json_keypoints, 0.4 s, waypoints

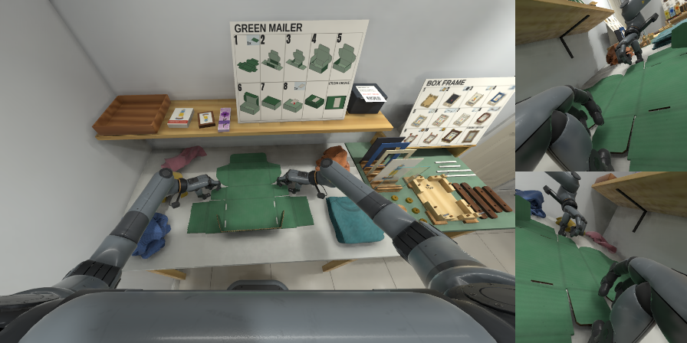R 554 -126 15, -1 43 -90, 44 81 38, 20, tips 16 21 108, 26 70 109, 6 44 75, -13 40 66. L 531 204 13, 5 -42 -90, -55 74 -38, 20, tips 16 -21 108, 26 -69 109, 6 -44 75, -13 -40 67. Base. Head 0 53. Camera 123 0 714, 60 0 -80, 0 -100 0
{"right": {"points": [555.1, -178.0, 122.9, 544.9, -142.4, 7.0, 562.5, -110.3, 22.1], "thumb": [16.2, 20.7, 107.8], "index": [26.1, 70.0, 109.4], "middle": [5.6, 43.7, 74.7], "ring": [-13.1, 40.3, 66.4]}, "left": {"points": [525.0, 254.6, 121.9, 519.8, 218.4, 5.9, 541.6, 189.0, 20.8], "thumb": [16.1, -20.6, 108.4], "index": [26.0, -69.5, 109.3], "middle": [5.6, -44.0, 75.0], "ring": [-13.1, -40.2, 66.5]}, "base": [0.0, 0.0, 0.000], "head": [0.000, 0.926]}

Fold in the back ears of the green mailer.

{"right": {"points": [554.1, -178.3, 128.4, 546.9, -128.4, 18.9, 557.4, -109.9, 29.1], "thumb": [21.1, 27.3, 105.9], "index": [26.2, 70.0, 109.4], "middle": [5.6, 43.6, 74.2], "ring": [-13.3, 40.3, 66.0]}, "left": {"points": [525.3, 255.7, 127.1, 524.4, 205.1, 17.7, 537.7, 187.9, 28.2], "thumb": [20.3, -26.6, 106.1], "index": [26.3, -69.6, 109.4], "middle": [5.6, -44.1, 74.5], "ring": [-13.3, -40.1, 66.2]}, "base": [0.2, 0.0, 0.000]}
